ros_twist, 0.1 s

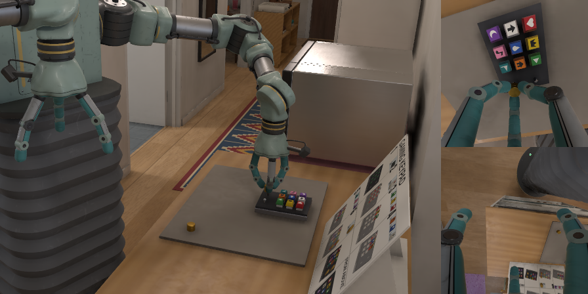R 353 -144 320, 0 0 -100, 0 100 0, 142, tips 0 -82 147, 71 41 147, -71 41 147. L 416 411 60, 0 0 -100, 64 -77 0, 16, tips 0 15 146, 13 -8 146, -15 -9 146. Base. Camera 1136 -648 690, -59 71 -38, 76 65 4

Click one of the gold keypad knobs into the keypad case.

right_twist: {linear: {x: 0.000, y: 0.000, z: 0.000}, angular: {x: 0.00, y: 0.00, z: 0.00}}
right_gripper: {position: 0.142}
right_thumb: {thumb_x: 0.000, thumb_y: 0.000, thumb_z: 0.000}
right_index: {index_x: 0.000, index_y: 0.000, index_z: 0.000}
right_middle: {middle_x: 0.000, middle_y: 0.000, middle_z: 0.000}
left_twist: {linear: {x: 0.003, y: -0.004, z: -0.016}, angular: {x: 0.00, y: 0.00, z: 0.00}}
left_gripper: {position: 0.001}
left_thumb: {thumb_x: 0.000, thumb_y: 0.000, thumb_z: 0.000}
left_index: {index_x: 0.000, index_y: 0.000, index_z: 0.000}
left_middle: {middle_x: 0.000, middle_y: 0.000, middle_z: 0.000}
cmd_vel: {linear: {x: 0.000, y: 0.000}, angular: {z: 0.00}}
